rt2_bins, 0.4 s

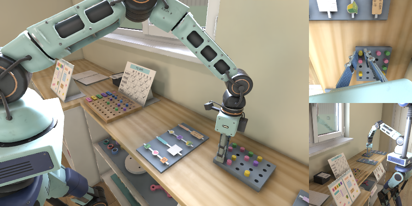R 605 -128 805, 0 0 -100, 84 54 0, 24. Base. Camera 204 -481 1281, 33 82 -48, 92 -38 -2

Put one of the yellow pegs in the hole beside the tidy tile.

0 128 128 126 128 128 128 211 128 128 128
